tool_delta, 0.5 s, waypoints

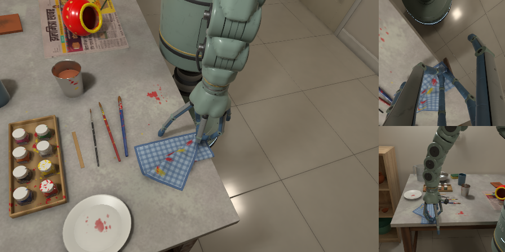R 108 590 403, 0 100 0, 35 0 -94, 0, tips 0 -6 192, 103 -33 189, 4 6 192, -3 5 192, -103 -33 189. Camera 1368, 11 80 59, 99 -13 0

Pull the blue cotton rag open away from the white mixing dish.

R500515499500500500518t500522488i501499500m487482490r513482489l500500500
